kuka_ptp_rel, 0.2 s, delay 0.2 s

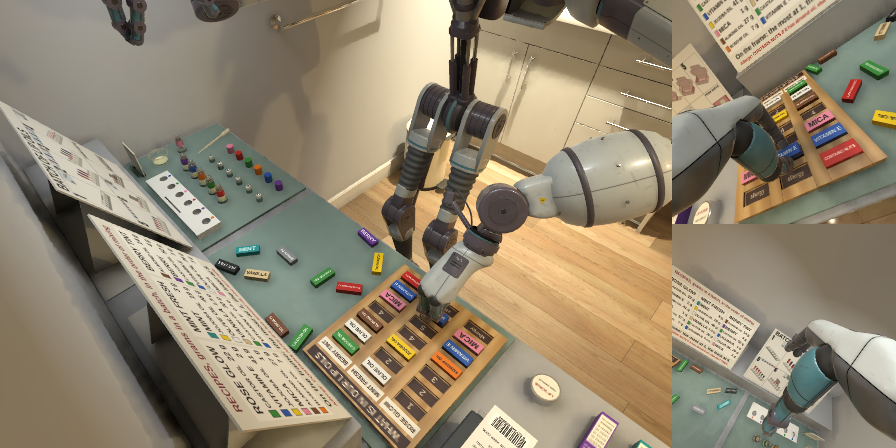R joints 90 32 -43 107 53 -113 50, 696 -121 547, 0 0 -100, 100 0 0, 119, tips 21 -13 152, 30 130 154, 6 130 155. L joints 62 77 -82 120 30 -48 67, 555 373 51, 0 0 -100, -100 0 0, 6, tips 22 -39 153, 24 -76 155, 9 -56 79. Torso joints 545. Camera 1001 579 782, -47 -52 -71, -71 70 -4

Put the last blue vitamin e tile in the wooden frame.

L: PTP_REL {A1 -0.09, A2 -0.08, A3 -0.02, A4 -0.24, A5 -0.05, A6 0.18, A7 -0.02}
L: GRIP(0.0)
